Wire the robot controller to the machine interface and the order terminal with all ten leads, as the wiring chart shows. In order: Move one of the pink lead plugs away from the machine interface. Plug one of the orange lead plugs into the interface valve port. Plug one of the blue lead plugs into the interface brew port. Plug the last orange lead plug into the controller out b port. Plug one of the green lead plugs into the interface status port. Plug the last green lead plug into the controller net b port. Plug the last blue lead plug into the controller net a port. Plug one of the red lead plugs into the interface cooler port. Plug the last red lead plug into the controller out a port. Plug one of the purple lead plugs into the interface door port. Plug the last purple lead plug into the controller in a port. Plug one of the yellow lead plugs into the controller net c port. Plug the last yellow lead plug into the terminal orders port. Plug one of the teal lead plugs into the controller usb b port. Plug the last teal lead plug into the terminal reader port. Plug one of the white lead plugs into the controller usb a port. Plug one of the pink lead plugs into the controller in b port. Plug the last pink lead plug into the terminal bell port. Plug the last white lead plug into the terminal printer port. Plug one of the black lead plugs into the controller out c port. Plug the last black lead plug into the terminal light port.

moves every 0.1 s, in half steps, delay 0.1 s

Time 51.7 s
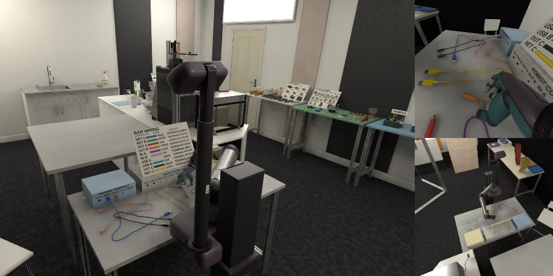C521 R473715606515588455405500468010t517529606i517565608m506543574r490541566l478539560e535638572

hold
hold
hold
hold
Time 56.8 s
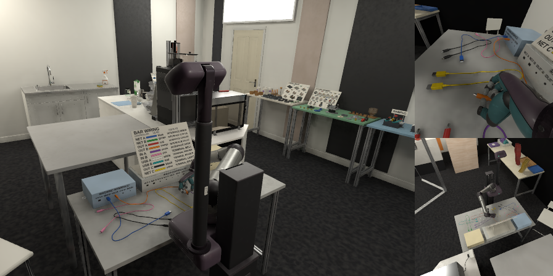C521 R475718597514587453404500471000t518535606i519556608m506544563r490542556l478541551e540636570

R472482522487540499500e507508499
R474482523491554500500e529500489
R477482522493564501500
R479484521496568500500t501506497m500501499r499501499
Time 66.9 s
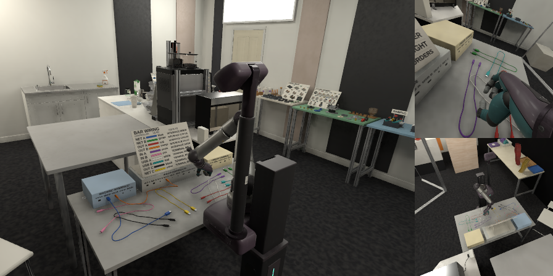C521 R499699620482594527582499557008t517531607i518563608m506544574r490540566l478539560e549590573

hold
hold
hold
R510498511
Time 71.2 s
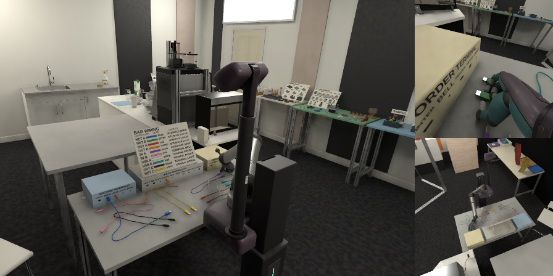C521 R539725690471588538579499562012t517528607i517566608m507544574r490540566l478539560e568626591

hold
R495506496m499499501
hold
hold
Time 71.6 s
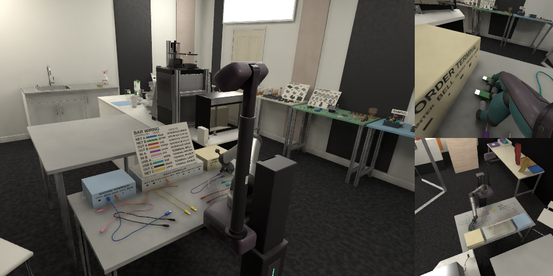C521 R539726690471588538579499562011t517529606i517566608m506543574r490540566l478539560e568626591

hold
Rt500499501
R497502497t500504500i500495500
hold
R497500497t500504500
Ri500501500
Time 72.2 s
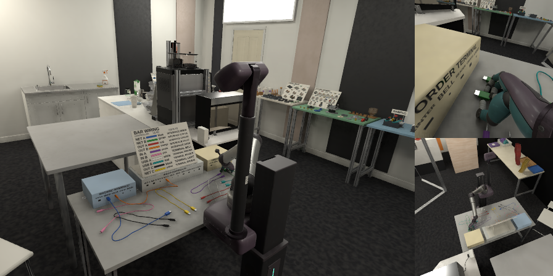C521 R539726690471588538579499562006t517532606i518563608m506543574r490540566l478539560e568626591

Ri500501500
Rt500498500i500499499
Rt500502498i501493497m501501499r500500499l501500499
Rt501508496i502488495m501500497r500500497l501500497
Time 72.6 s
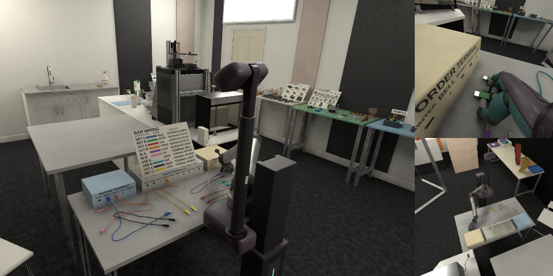C521 R539726690471588537579499562006t517532606i518563608m506543574r490540566l478539560e568626591

Rt502513494i503486493
Rt501508496i502491496m500500497r500500497
Rt500505498i500494498m500500497r500500497l501500497
R499494497i500494498m500500497
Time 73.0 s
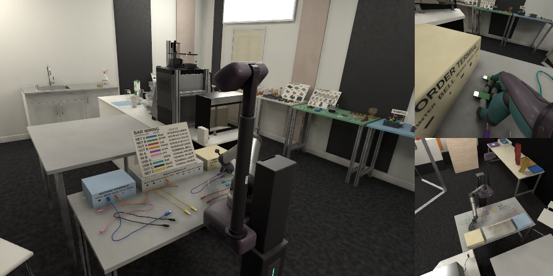C521 R539726689471588537579500562004t518533606i519560607m507543570r490540562l479539557e568626591

R499488497m500500497r500500497
R501480498m500500497r500501497l500500498
R501472498
R501468498m500500497r500501497l500501498
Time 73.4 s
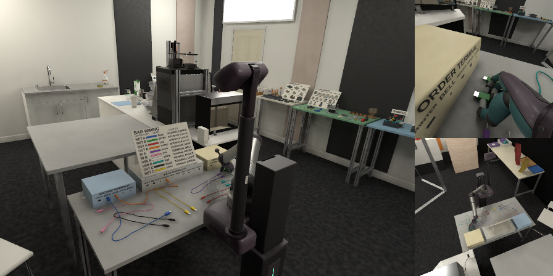C521 R539724689471588537579500562004t518533606i518560608m507543567r490541559l479539554e568625590

R501470498
R502476496
R501482498m500501499r499501499l500501499
R501488498
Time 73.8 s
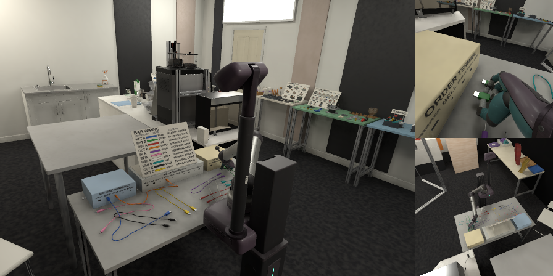C521 R539719689471588537579500562004t518533606i518560608m507543564r490541557l479540552e569622589

hold
Rm500501499r500501499l500501499
hold
hold
R503488493505500504500
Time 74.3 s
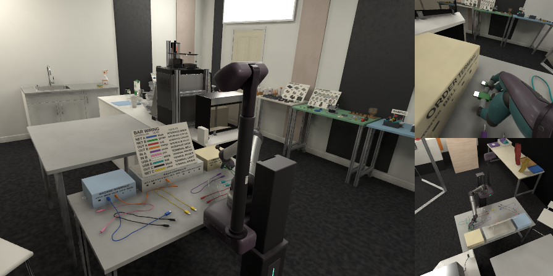C521 R539718689471588537579500562005t518533606i518560608m507545563r490543556l478542551e569621589

R506476487512500508500
R516456479520500514500e543470474
R522442473527498522500
R527426466535498529500
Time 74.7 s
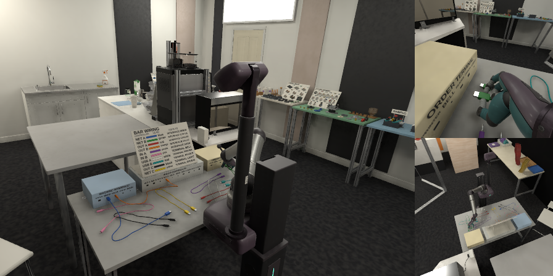C521 R541712687465581546579499562005t518533606i518560608m507545563r490543556l478542551e575617585

R526414463540496532500t500506497i501493496
R525404461543496535500t500508496i501491495e621506433
R526394463545496536500t501509495i502490494e627522425
R528384464545496536500t501511495i502489494e623536420
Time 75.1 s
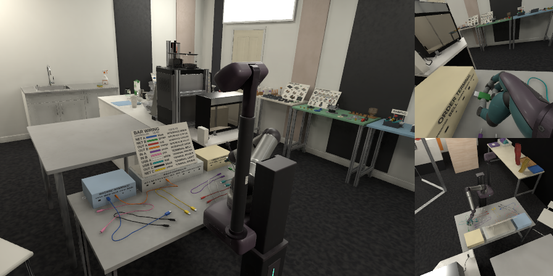C521 R545695681449559563578500563004t518533606i518560608m507545563r490543556l478542551e595615574

R526374468545494536500t501512494i503487493
R525368470545494536500t501513493i503487492
R525362474544494538500t501514493i503485492
R523360478542494537500t501515493r500501500
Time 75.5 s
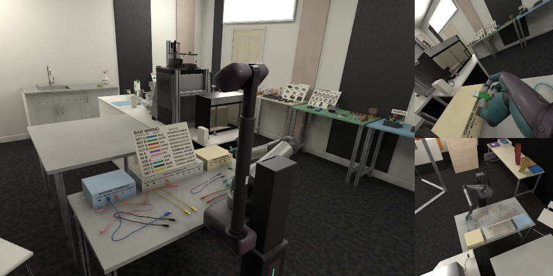C521 R549671677437528573576500565004t518533606i520560608m507545563r490543556l478542551e613622560

R521360479539494534500
R521358479535496529500e543536449
R521354479530496525500e533518453
R520354476523496522500e523496455
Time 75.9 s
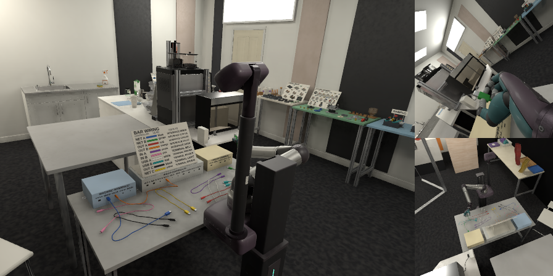C521 R553645673433500574574500567004t518533607i518560608m507545563r490543556l478542551e621627550

R517354473520496518500e516480457
R518352475517496515500t501513493i503487492e505462460
R519348482516496514500t501514492i503486491
R519348487514496513500t501513493i502487492
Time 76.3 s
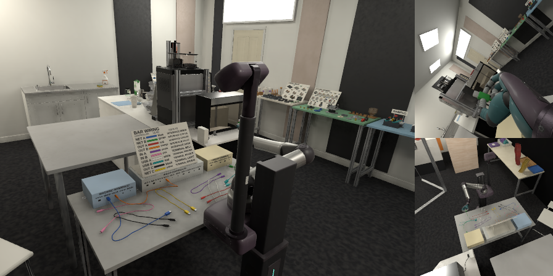C521 R557618669432485571572500569004t518533606i521559608m507545563r490543556l478542551e623621543

R517350486512496512500t501511494i500489493
R516352485513496510500t501513494i501488493
R514352484511498510500t501514493i502486492
R513348486509498509500t501513494i501488493
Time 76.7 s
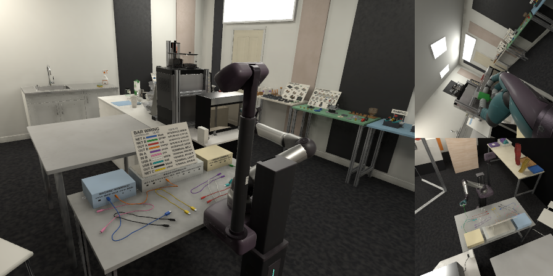C521 R560591667431475568571500571004t518533606i521559608m507545563r490543556l478542551e620610537

R511344485509498509500t500508496i498491495
R509344486507498508500t501506497i498493496
R506346487507498508500t502508496i501491495
R507348485506498505500t501507497i501493496
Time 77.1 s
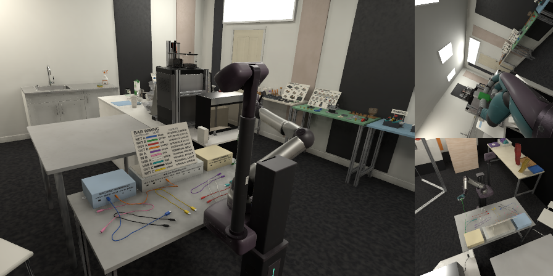C521 R562563665432468566570500572004t518533607i519560608m507545563r490543556l478542551e611595532

R511350485506498505500t501508496i501492495
R512360484506498505500t500507497i501493496
R508376484505498504500
R503406488503498503500
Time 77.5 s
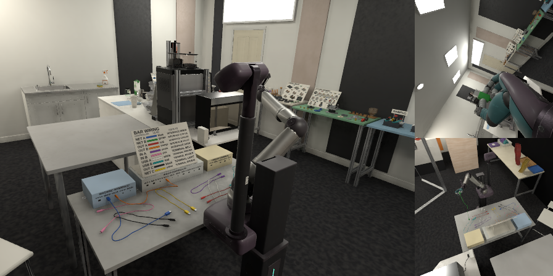C521 R564538663432464564568500573004t518533607i518560608m507545563r490543556l478542551e599582528

R502432492
R500462496
R500482496502500501500
hold
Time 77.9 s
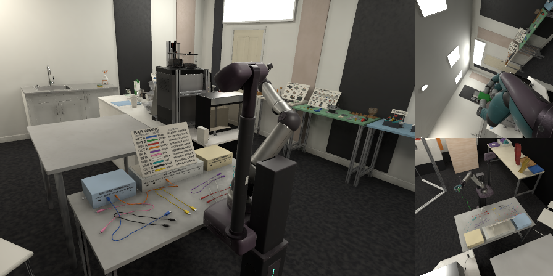C521 R564529662432463563568500573004t518533607i518560608m507545563r490543556l478542551e593577527

hold
hold
hold
hold
